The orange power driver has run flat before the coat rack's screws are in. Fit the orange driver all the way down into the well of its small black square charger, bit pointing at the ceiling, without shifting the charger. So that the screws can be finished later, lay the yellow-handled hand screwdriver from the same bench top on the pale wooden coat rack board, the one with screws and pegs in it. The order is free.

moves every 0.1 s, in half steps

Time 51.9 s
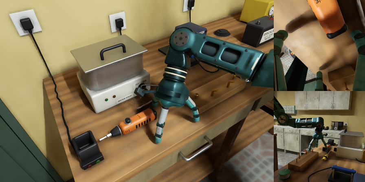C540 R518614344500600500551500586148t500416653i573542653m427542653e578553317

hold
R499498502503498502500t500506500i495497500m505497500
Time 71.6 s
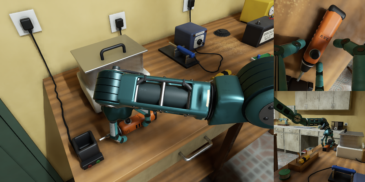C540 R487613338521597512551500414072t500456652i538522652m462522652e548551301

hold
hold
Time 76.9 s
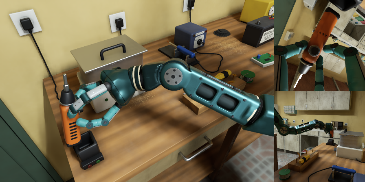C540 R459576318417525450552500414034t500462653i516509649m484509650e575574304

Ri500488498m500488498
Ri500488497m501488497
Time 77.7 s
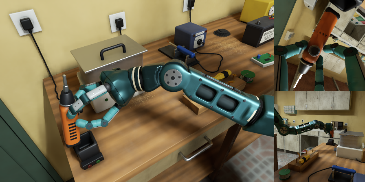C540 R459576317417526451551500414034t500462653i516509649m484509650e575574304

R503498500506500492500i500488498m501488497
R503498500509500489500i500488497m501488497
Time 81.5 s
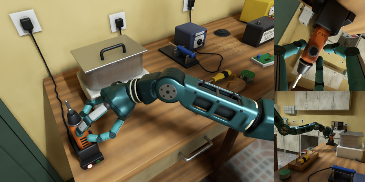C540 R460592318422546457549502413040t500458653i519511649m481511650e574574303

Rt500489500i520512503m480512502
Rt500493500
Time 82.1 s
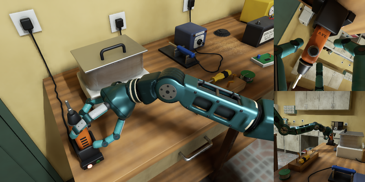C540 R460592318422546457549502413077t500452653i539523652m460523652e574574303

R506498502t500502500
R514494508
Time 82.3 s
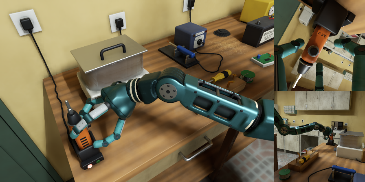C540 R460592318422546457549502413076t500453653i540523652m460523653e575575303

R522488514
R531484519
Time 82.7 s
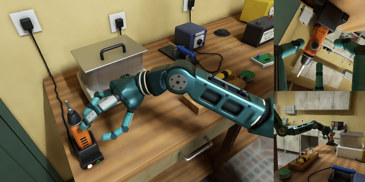C540 R467588322422546457549502413076t500453653i540523652m460523653e579576304

R554460532t500492500i507504501m493504500
R554450532
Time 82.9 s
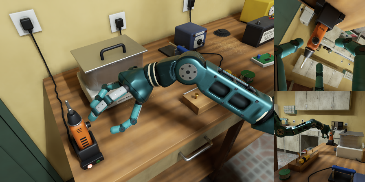C540 R473584325422546457549502413085t500449653i544525653m456525653e582578305

R551446529
R542452525t500499500
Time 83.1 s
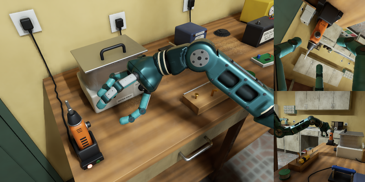C540 R478578329422546457549502413091t500446653i546527653m454527653e583578306

R528466519
R514482508
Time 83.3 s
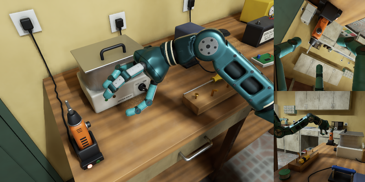C540 R482574331422546457549502413091t500446653i546527653m453527653e584578307

R505494504
R500498500
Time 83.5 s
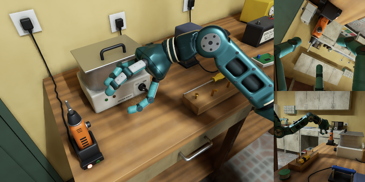C540 R483573331422546457549502413091t500446653i546527653m453527653e584578308

hold
hold
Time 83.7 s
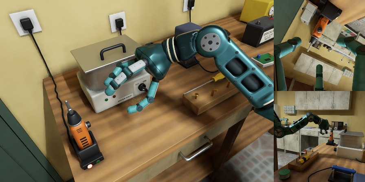C540 R483573331422546457549502413091t500446653i546527653m453527653e584578308

hold
hold
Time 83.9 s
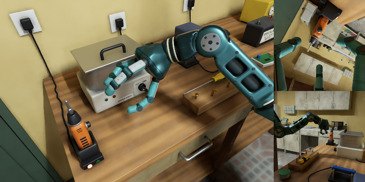C540 R483573331422546457549502413091t500446653i546527653m453527653e584578308

hold
hold
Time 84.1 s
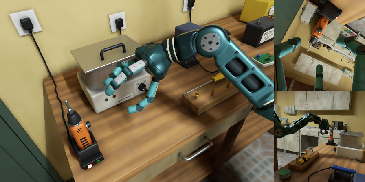C540 R482573331422546457549502413091t500446653i546527653m453527653e584578308

hold
hold
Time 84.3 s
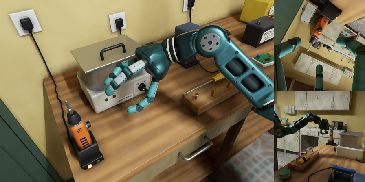C540 R482573331422546457549502413091t500446653i546527653m453527653e584578308

hold
hold
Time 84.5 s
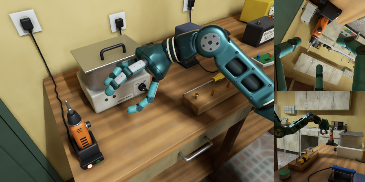C540 R482573331422546457549502413091t500446653i546527653m453527653e584578308

hold
hold
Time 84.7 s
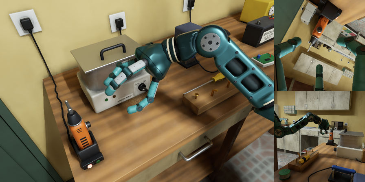C540 R482573331422546457549502413091t500446653i546527653m453527653e584578308

hold
hold
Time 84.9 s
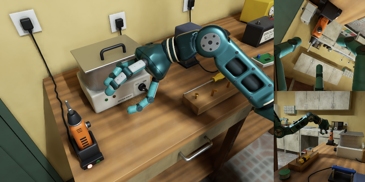C540 R482573331422546457549502413091t500446653i546527653m453527653e584578308

done
